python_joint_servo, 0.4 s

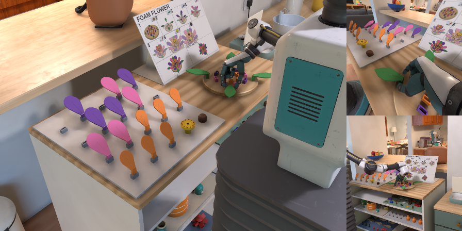R joints 28 45 54 88 -87 -44, 441 -443 45, -22 48 -85, 88 48 4, 18, tips 15 24 124, 15 70 125, 6 44 69, -10 42 60, -22 40 55. Torso joints 397. Base. Camera -156 610 774, 52 -61 -59, -77 -64 -2
arm.servo_j([0.486, 0.779, 0.937, 1.533, -1.524, -0.776])
arm.gripper.move(0.018)
arm.move_thumb(0.015, 0.024, 0.124)
arm.move_index(0.015, 0.070, 0.125)
arm.move_middle(0.006, 0.044, 0.069)
arm.move_ring(-0.010, 0.042, 0.060)
arm.move_little(-0.022, 0.040, 0.055)
torso.move(0.397)
base.move(0.000, 0.000, 0.000)

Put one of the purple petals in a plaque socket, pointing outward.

arm.servo_j([0.536, 0.802, 0.935, 1.532, -1.566, -0.751])
arm.gripper.move(0.016)
arm.move_thumb(0.015, 0.025, 0.124)
arm.move_index(0.015, 0.068, 0.125)
arm.move_middle(0.006, 0.044, 0.074)
arm.move_ring(-0.010, 0.040, 0.065)
arm.move_little(-0.021, 0.039, 0.059)
